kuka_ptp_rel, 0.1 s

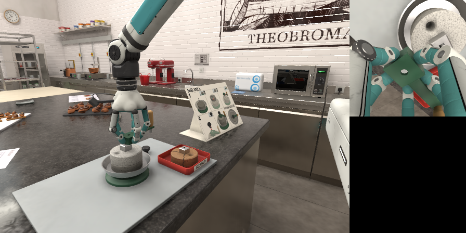R joints -3 43 88 -1 50 100, 660 26 180, -1 -1 -100, -13 -99 1, 34, tips 0 -32 146, 25 -8 146, 13 17 146, -12 18 146, -24 -7 146. Torso joints 867. Camera 229 457 411, 51 -82 -27, -85 -53 -1

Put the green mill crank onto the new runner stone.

PTP_REL {A1 0.56, A2 1.09, A3 -1.90, A4 0.29, A5 0.69, A6 -0.49}
GRIP(19.4)
